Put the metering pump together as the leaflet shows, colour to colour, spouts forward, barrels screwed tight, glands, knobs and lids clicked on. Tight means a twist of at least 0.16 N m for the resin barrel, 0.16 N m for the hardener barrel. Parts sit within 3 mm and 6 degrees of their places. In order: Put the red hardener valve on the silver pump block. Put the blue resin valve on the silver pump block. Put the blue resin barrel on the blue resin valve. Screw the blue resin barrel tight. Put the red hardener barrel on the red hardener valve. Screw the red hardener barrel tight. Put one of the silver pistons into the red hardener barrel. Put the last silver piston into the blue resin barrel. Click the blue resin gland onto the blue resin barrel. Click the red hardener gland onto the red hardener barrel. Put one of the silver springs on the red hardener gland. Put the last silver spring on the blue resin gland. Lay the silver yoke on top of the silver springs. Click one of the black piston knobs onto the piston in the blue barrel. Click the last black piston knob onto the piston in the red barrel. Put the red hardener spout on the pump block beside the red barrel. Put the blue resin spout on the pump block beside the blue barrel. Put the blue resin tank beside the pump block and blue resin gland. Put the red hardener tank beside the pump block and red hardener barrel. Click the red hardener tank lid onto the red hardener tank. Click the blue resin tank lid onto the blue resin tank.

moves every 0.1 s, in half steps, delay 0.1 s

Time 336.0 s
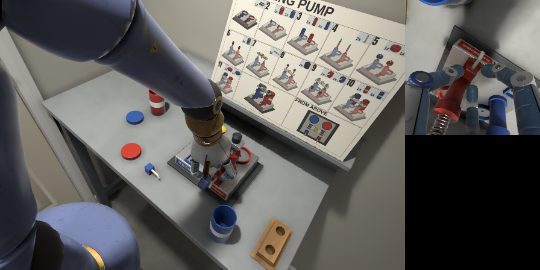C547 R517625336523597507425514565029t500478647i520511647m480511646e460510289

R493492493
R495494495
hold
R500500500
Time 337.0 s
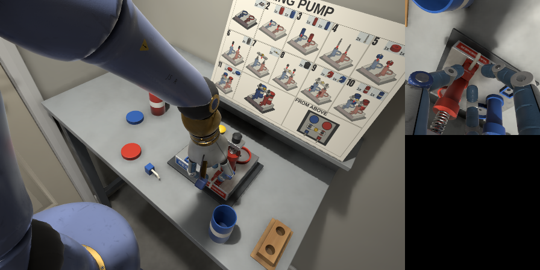C547 R516623335523597506425514565029t500478647i520511647m480511646e458509287

Re512502486
Re514502486
Re516502484
Re516502484
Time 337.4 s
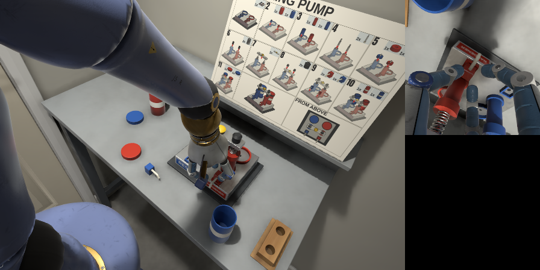C547 R516623335523597506425514565029t500478647i520511647m480511646e461509284

Re519502482
Re521504479
Re526506475
Rt500497500i502502500m498502500e526506475
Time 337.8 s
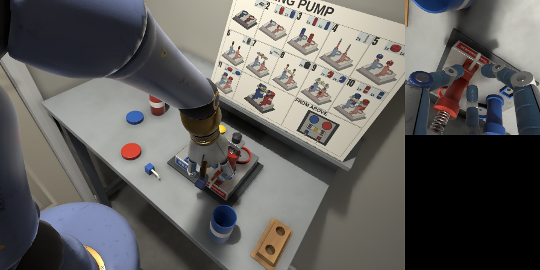C547 R516623335523597506425514565029t500478647i520511647m480511646e465510280

R498498500t500496500i503502500m497502500
R496496499
R490494497
R489490494500498500500
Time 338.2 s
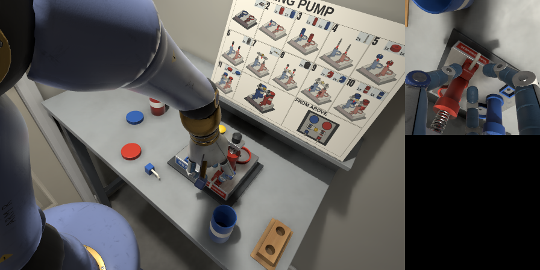C547 R516623335523597506425514565035t500474647i522513647m478513646e468510277

R484486496500490500500
R478484495500480500500e460490494
R472484496502474500500e452490493
R470486498502470500500e454492494
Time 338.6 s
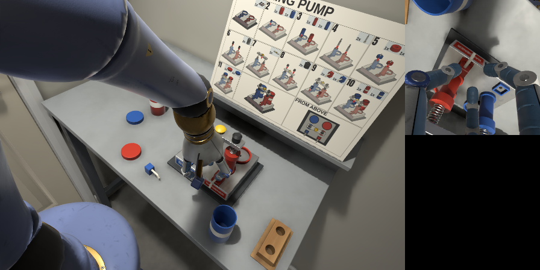C547 R512620334523597508420514559036t500474647i523513647m478513647e461508277

R470490500500468500500
R469492504500468500500
R469492506502468500500
R471494508502468500500
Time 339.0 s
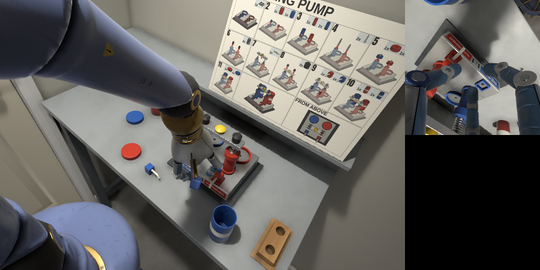C547 R505618334521597514409514539036t500474647i523513647m478513647e455507273

R470498512500468502500
R468500514500468502500
R468500512502468500500
R470500512502468500500
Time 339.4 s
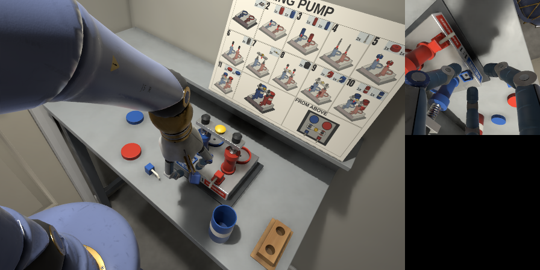C547 R498617337517597519402514516036t500474647i523513647m478513647e460509265

R470500514502468500500e518506484
R470500514502468500500
R470500512500468500500
R470502514500468502500
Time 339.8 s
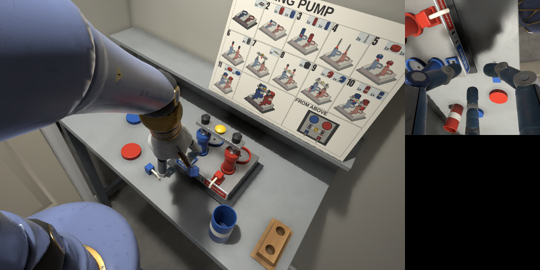C547 R492617340512596523401514493036t500474647i523513647m478513647e464510261

R471506516502468502500
R474508514502468500500
R474508514502468500500
R471510516502468500500e521508507
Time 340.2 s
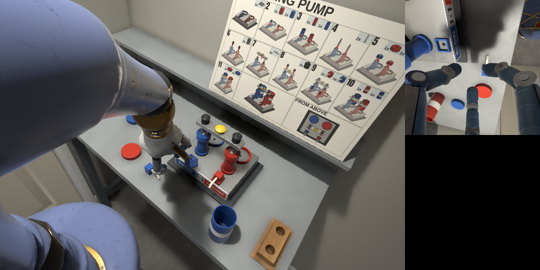C547 R485619343506596526406514470036t500474647i523513647m478513647e470512260

R473512516500468500500
R476516515500468500500
R478518513502468500500
R478518513502468500500
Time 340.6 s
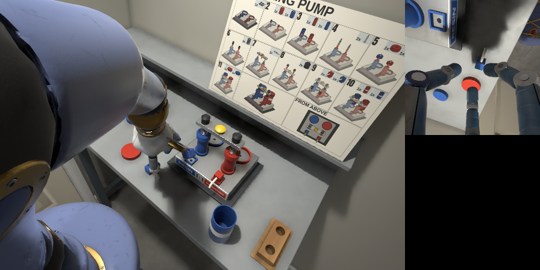C547 R479621346500596527416514448036t500474647i523513647m478513647e476514263

R480522513502468500500
R482526514500472500500
R486526510500482500500
R489528507500492500500
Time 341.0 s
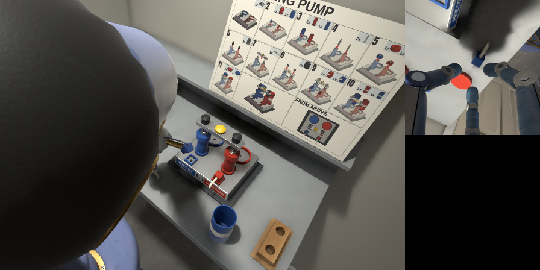C547 R475626349493596527430514430036t500474647i523513647m478513647e483517267

R492528503
R495526503
R498520502
R498516500
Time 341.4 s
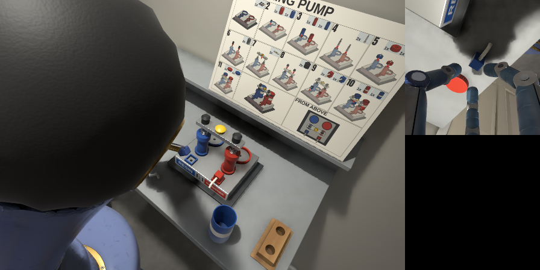C547 R473632350492596526433514428036t500474647i523513647m478513647e485518273

R500510500
R500506500
R500504500
hold
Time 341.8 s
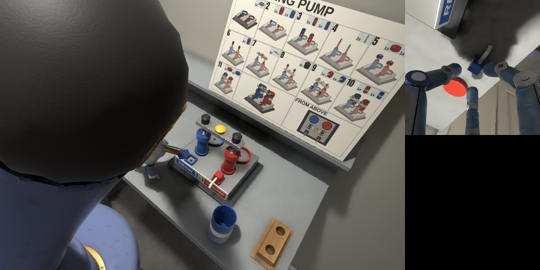C547 R473635350492596527432514428036t500474647i523513647m478513647e485518276

hold
hold
R500502500
R498506502
R496508501
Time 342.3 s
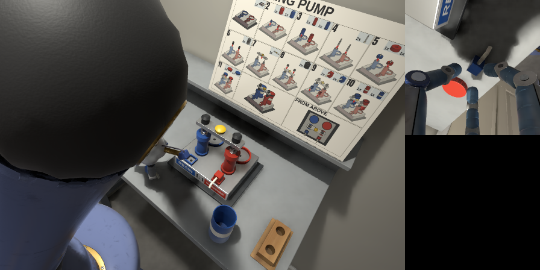C547 R473636350492596527432514428036t500474647i523513647m478513647e485518276

R496510501
R498512502
R500512500500502500500
R500510500
